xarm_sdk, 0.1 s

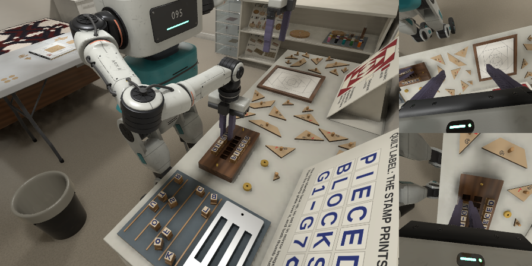R 367 -23 823, 0 0 -100, 99 12 0, 18. L 339 340 1037, 0 0 -100, 0 100 0, 128. Base. Camera 691 -540 1387, -49 56 -67, 77 63 -4
right.set_servo_cartesian([367.1, -23.1, 823.1, -179.8, -0.1, 97.1])
right.set_gripper_position(120)
left.set_servo_cartesian([339.3, 340.1, 1037.0, -180.0, 0.0, -179.9])
left.set_gripper_position(850)
base.move(0.0, 0.0, 0.0)

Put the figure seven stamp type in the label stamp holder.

right.set_servo_cartesian([366.8, -23.1, 823.2, -180.2, 0.1, 97.0])
right.set_gripper_position(220)
